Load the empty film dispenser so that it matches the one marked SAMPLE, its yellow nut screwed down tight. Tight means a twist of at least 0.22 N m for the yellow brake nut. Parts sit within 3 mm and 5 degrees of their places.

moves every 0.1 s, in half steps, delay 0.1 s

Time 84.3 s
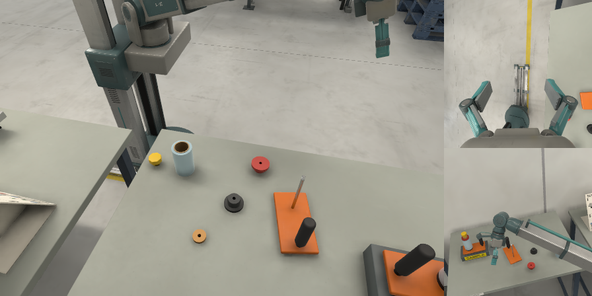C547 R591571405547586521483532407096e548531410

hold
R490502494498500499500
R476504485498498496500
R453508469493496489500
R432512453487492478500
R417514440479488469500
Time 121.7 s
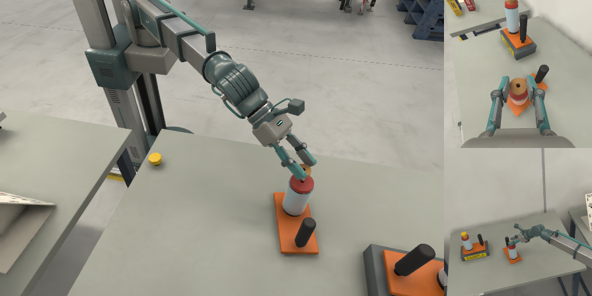C547 R542615345563556446435500424033e495585399

R503516497
R500520500
R500524500
R500528500
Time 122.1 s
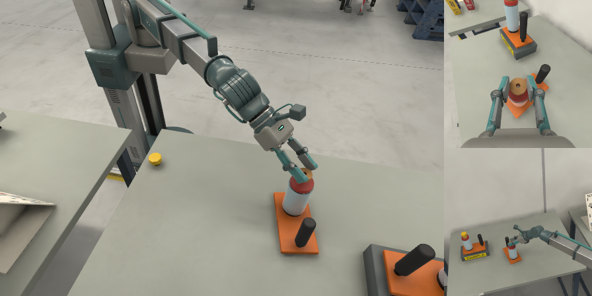C547 R543618345563556446435500424033e496588398

R500526500
R500522500
R500514500
R500508500
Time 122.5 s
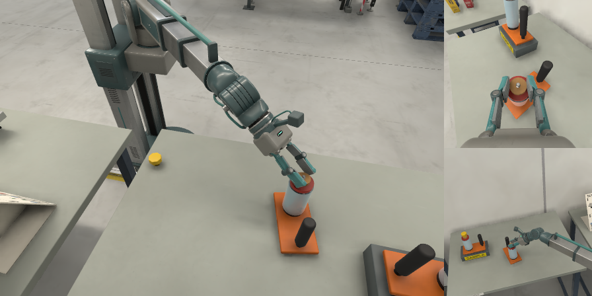C547 R543622345563556446435500424033e496591398

hold
hold
R500500500500500500517
hold
hold
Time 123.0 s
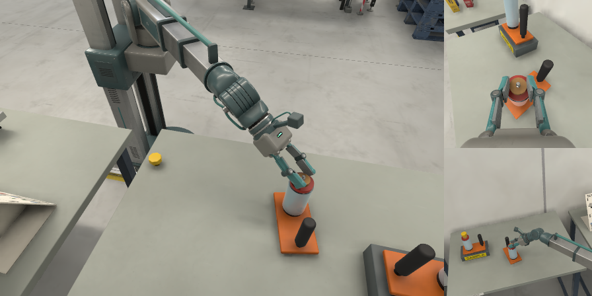C547 R543622345563556446435500424034e496592398

R500500500
hold
hold
R487494510
R472490521502498501500
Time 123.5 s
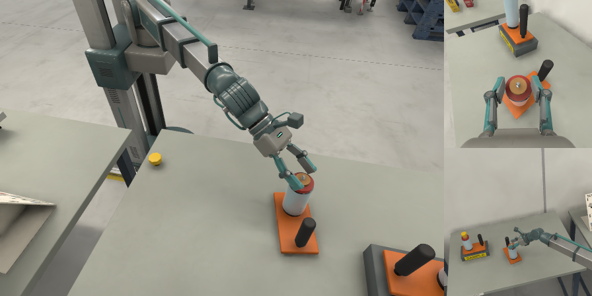C547 R543622345563556446435500424050e496592398

R442488538503496505500
R419492550505490512500
R402500554506484521500
R395508553508476528500
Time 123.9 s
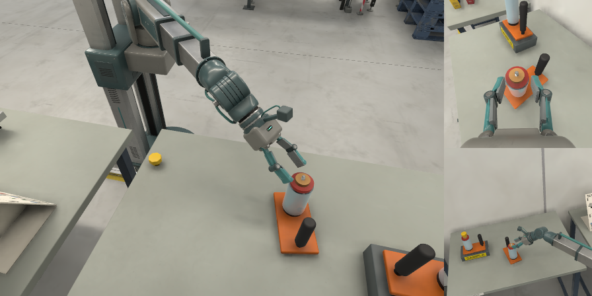C547 R536621350562558448436499423050e489590402

R395516547510472535500
R396522546512470536503
R399524543512470539500
R397526541510472537505
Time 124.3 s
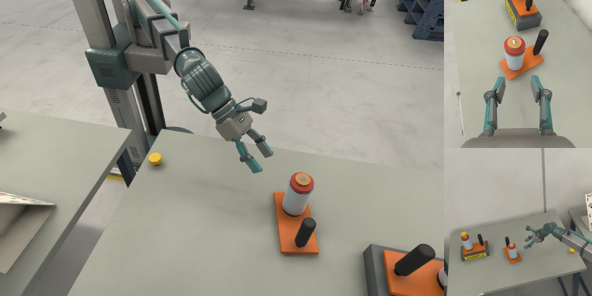C547 R519623358558571460449493414050e477585404

R397526539510472537500
R396528540510472537500
R397530539513470537500
R397530539513470537505
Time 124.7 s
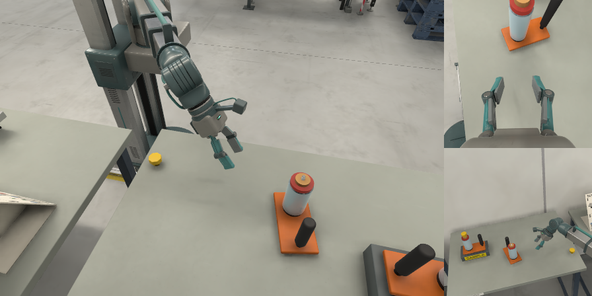C547 R502627365547584473465489407055e467583404

R395530537513470537500
R395530537512472539500
R395530537512472539500
R397530539512472539500
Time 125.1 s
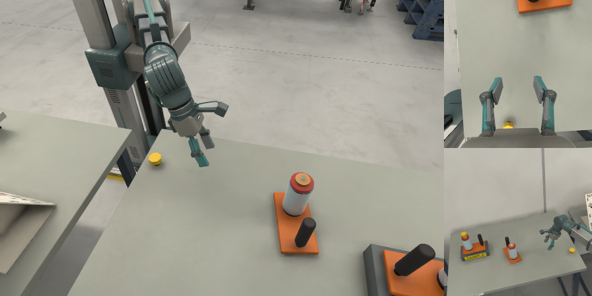C547 R485632372533593485483491402060e460582404

R395528537510472537500
R394528539510472537500
R393526538510474535500
R394526539510478529500
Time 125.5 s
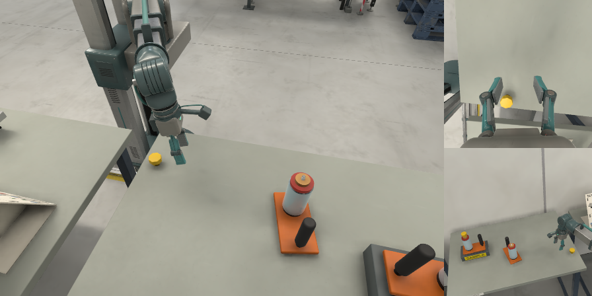C547 R467637378514599495501495400060e454583405

R404520537506484521500
R419514531
R441508524
R462506515
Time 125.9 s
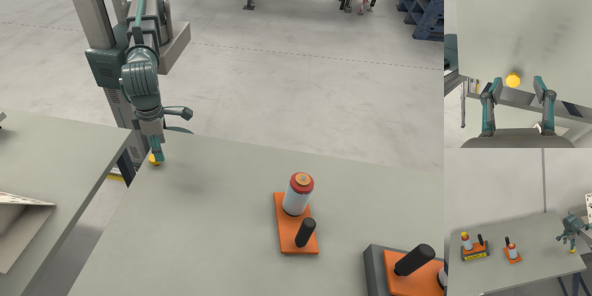C547 R451640385501600500512500401060e446586409

R479504509
hold
R497500500
hold
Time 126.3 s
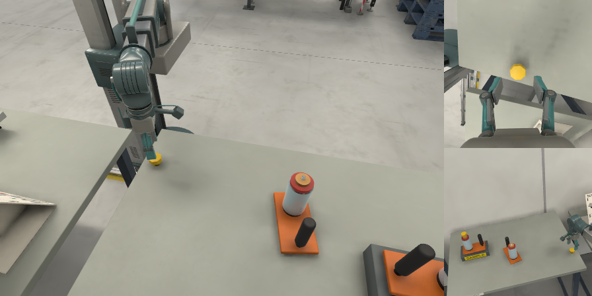C547 R446641387500600500512500401060e442587411

hold
R501518498502498501500
R501538498
R501556498
R502562501500498500500
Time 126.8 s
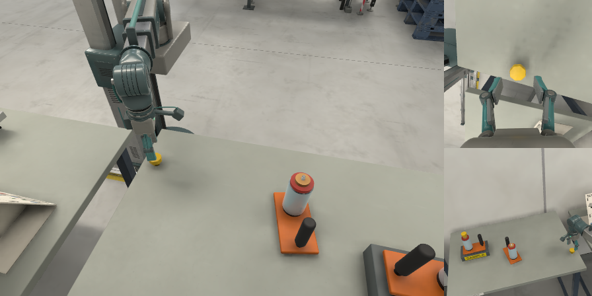C547 R446643386500600500513500401060e443589411

R500552503
R502540501
R500522500
hold
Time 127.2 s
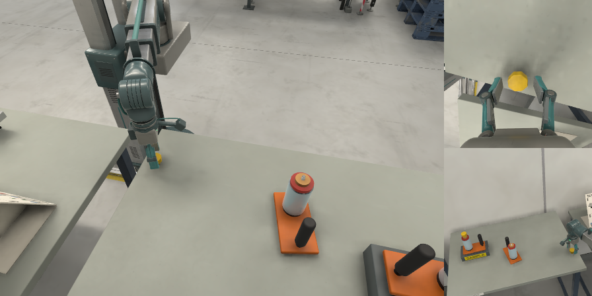C547 R446652387500600500513500401060e443596411

hold
R500502500500500500470
hold
R500500500
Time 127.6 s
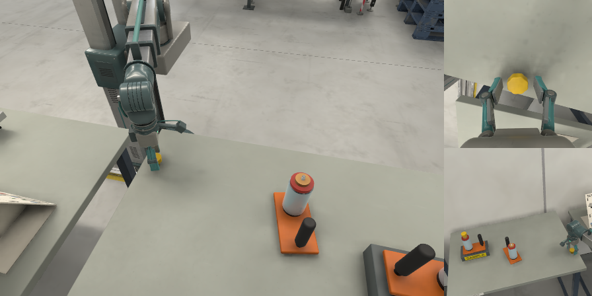C547 R446654387500600500514500401060e443597411

hold
hold
hold
hold
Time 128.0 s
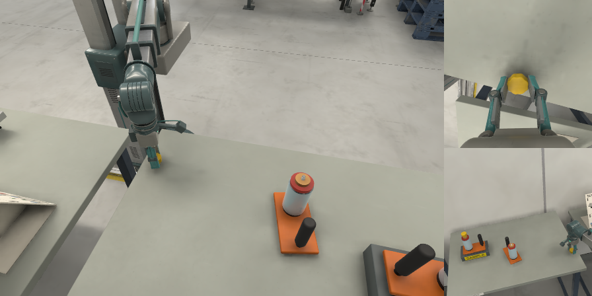C547 R446654387500600500514500401038e443597411

hold
R508486496
R518470491500498500500
R544450479500490500500
R565440469500482500500
